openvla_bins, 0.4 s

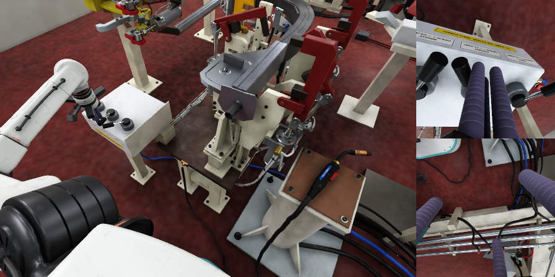R 505 159 298, 0 60 80, -4 -80 60, 116. L -455 -81 902, -9 51 86, -99 -12 -4, 11. Camera 1438, 0 -60 -80

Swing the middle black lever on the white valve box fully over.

129 128 128 128 128 128 255 123 118 114 128 128 130 112
